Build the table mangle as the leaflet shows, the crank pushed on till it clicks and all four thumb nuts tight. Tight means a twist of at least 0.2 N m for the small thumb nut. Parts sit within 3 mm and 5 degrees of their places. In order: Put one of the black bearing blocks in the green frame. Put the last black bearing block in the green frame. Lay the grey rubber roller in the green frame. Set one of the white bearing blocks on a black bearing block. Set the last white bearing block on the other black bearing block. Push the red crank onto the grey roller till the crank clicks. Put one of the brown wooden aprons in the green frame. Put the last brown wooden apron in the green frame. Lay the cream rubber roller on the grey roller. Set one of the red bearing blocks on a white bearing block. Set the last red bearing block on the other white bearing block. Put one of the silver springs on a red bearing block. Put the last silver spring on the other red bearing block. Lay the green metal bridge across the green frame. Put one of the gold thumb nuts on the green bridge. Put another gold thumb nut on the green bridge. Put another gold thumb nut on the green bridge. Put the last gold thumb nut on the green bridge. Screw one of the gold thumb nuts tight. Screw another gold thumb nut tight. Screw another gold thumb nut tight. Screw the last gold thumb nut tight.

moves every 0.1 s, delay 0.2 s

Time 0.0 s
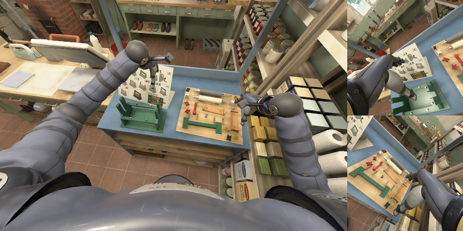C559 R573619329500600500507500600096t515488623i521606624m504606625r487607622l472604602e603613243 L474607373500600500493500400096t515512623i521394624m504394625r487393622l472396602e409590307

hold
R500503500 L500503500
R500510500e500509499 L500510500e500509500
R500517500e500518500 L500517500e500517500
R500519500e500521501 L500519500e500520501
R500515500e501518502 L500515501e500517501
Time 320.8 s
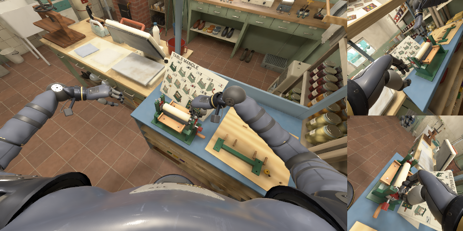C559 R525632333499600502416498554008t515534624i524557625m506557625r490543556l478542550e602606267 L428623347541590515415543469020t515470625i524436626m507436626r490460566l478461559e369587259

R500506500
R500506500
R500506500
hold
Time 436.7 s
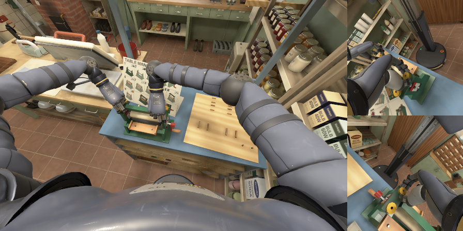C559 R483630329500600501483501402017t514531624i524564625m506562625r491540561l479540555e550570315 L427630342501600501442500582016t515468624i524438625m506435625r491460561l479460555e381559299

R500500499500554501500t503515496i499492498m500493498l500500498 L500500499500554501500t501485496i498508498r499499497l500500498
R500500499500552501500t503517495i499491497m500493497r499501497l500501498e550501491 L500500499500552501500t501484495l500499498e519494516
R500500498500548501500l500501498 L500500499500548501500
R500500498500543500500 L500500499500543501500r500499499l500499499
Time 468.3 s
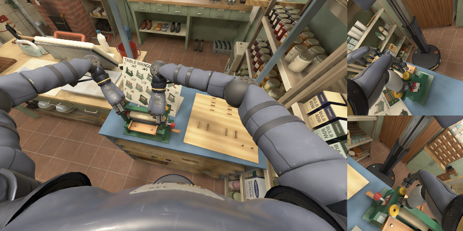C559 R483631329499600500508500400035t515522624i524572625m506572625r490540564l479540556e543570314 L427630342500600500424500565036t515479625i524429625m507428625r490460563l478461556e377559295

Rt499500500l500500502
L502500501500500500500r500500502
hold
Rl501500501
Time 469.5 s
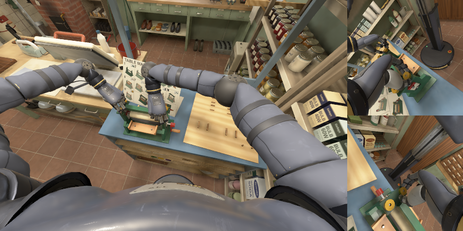C559 R483631329500600500521500402021t515529625i524565625m506565625r490540566l479539559e539569314 L427630342500600501416500554020t515469625i524436626m507433625r490460566l478461559e375559292

Rt500502499i499500500m500499500 Lt501488496i498507498m499508498r500500497l501500497
Rt500510497i499497499m500498498r500501499l500500499
Rt501517495i499494498m500495497r500500497l500500497 Lt501488497i499507498r500500497
Rt501513497i499495499m500495498 Lt501487496m500507498r500500497l501499497
R500500499500507500500r500500497 L500499500500507500500r500500497
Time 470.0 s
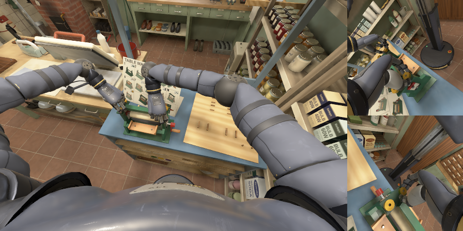C559 R483631329500600500521500402018t515530624i524564625m506563625r490540565l479540558e540569314 L427631342501600500416500554017t515468624i524437626m506434625r490460563l479461556e375559292

R500500499500528500500r500500497l501500498e524504502 L500500500500527500500t501486495i499508497m500508497r500500497
R500500499500546501500i499495498l501501498 L501500500500546501500r500500497l500500498
R501500500500553501500t501513496i499495498r500500497l501501498e551510499 L501500500500553501500t501486495l500500498e528498530
R501500499500554501500t501514496i499494498r500500497l500500498 L501499500500554501500t501484495m500508497r500499498
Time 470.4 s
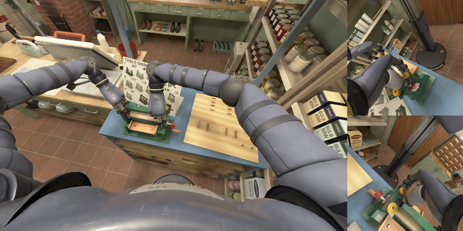C559 R483631329500600501483501402018t515530624i523564625m506562625r490540561l479540555e550570314 L427630342501600501442500582017t515468624i524438625m506435625r491460560l479460554e381559299

R500500499500554501500t502515495i499493498m499494497l500500498e553506493 L500499499501554500500t501483495l500499499
R500500499500552501500t502516495i499492498m499493497r500501498l500500498 L500499498500552500500r499499499e517494515
R500500498500548500500l500501498 L500499498500548501500r499499499l500499499
R499500498500545500500m500494498r499501499 L500499498500545501500t501482494l500499499
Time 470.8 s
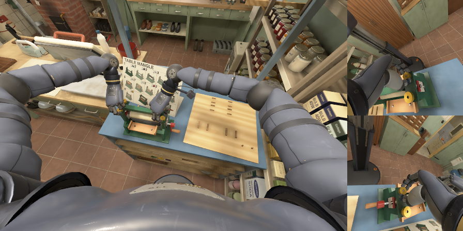C559 R483631329500600501416501445017t515531624i523564625m506562624r491540558l479540553e572573311 L427631342501600501520499598017t516469624i524438625m506436625r490459558l479459552e390558307

R499500498500531501500r499501499 L500499498500531501500
Lt500482494r500499499
R498500499500502500500 L499499498500502500500
Rt503516495r500501499l500501499
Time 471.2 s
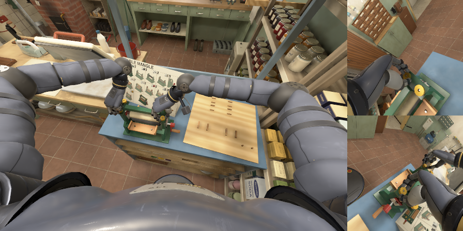C559 R483631329500600500401500487017t514531624i523564625m506562625r490541557l479541552e581571309 L427631342500600501561499579017t516469624i524438625m506436625r490459557l478459551e392557309

Rt503515496i499494498m500495498 L499499497t500484495i499506498m500506498r500499499
R498499498500496500500t501507498i500497499m500498499 L499499497500496500500t500493498i499503499m500503499
R498498498500491500500t499500500i500501500m500501500r500499501l500499501 L499498497500491500500t500501500i500499500m500499500r500501500
R499498499500478499500t500498500i500502500m500502500 L499498497500478500500t500502500i500498500m500498500r500501501e497499498
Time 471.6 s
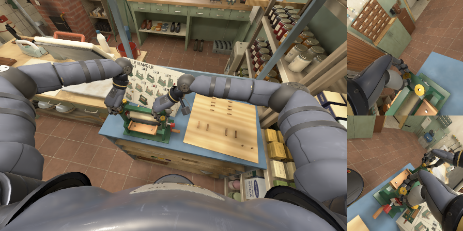C559 R483631329500600500401500486018t515530624i523564625m506562625r490542556l478542551e581571309 L427631342500600500560499580017t516469625i524438625m506436625r490458556l478458551e392557309

R499499499501463499500t500498500i500503500m500503500 L499498498500463500500t500502500i500497500m500497500
R499500500500454500500t500497500i500504500m500504500 L499499499500454499500t501502500i500495500m500496500
R499500500499450500500t500493500i500506500m500508500r500500502l501499502e455497510 L499501500500450499500t500507499i500493500m500493500r500501502l500501502
R498500500500449499500t500494500r500500504l501499504 L498501500500448500500t500508499m500496500l500502505
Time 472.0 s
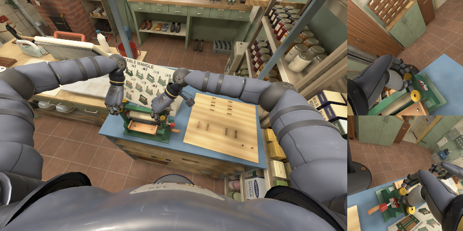C559 R483630329500600501420500440024t515527624i524567625m506565625r490541557l478541552e570573312 L427630342500600500515500599024t515473625i524435625m506433625r490459557l478459551e390558308

R499499500500449499500r500499503l500499503 L499500499500448500500t500505499i500496500r500501506l500501504e476501477
R500500499500449499500r500499506 L500500499500448499500t500501500
R500501499500448499500l500500502 L500501499500448499500r500500503l501501503
R500501500500460499500r500501503e462490498 L500501499500460499500r500500502e478497474
